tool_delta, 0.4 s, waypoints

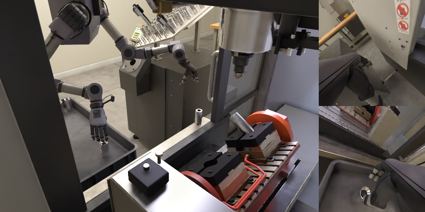R -276 701 923, 1 100 -3, 25 -3 -97, 49, tips 15 14 124, 23 78 125, 5 80 125, -13 74 122, -34 74 110. L 193 637 1422, -7 99 -12, -81 -13 -57, 96, tips 15 12 123, 26 -105 124, 5 -106 125, -16 -106 122, -40 -102 103. Base. Camera 751, 0 50 86, 100 1 0

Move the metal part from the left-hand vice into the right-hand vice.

R626549413465505477507t500497501i501504501m500503500r499509500l499509500 L500500500 B500500500
